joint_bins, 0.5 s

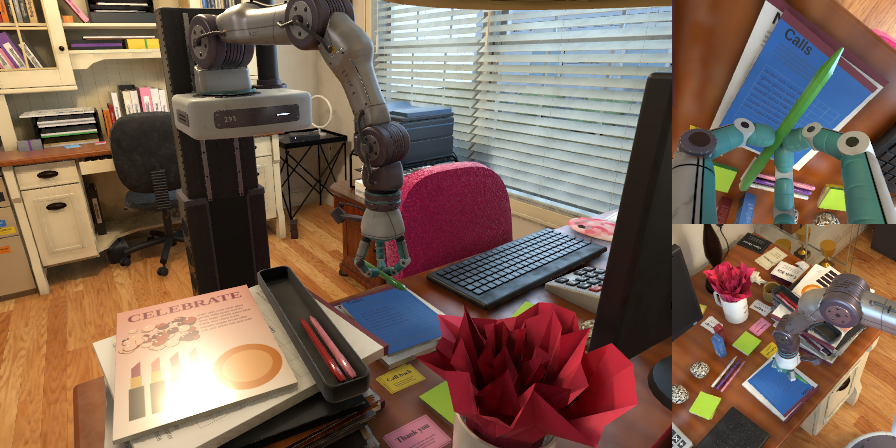R joints -16 79 73 27 -74, 475 120 97, 0 0 -100, -1 100 0, 5, tips 0 -15 112, 5 3 111, -6 3 111. Torso joints 805. Camera 1042 -287 465, -81 46 -36, 50 87 -3

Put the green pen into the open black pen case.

153 75 169 140 120 0 128 128 128 128 128 128 128 128 128 128
